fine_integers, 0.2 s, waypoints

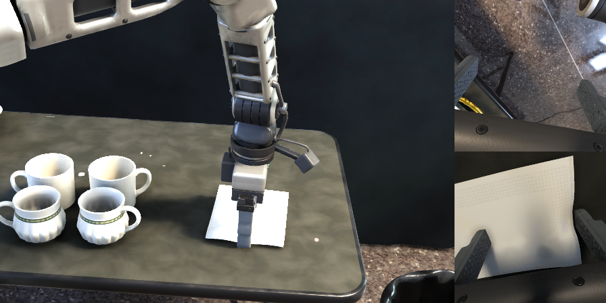R 57 -654 13, 1 -1 -100, -64 77 -1, 94. L 277 -37 127, 0 0 -100, 0 100 0, 110. Camera -499 -69 616, 62 -59 -51, -67 -74 4
5745,-65437,1280,-10714,29497,-131,9411,27691,-3687,12681,-13,31411,-12,11000

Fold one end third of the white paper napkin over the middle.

5860,-65473,1441,-10794,29704,775,9377,27693,-3712,12668,-14,31415,1,11000
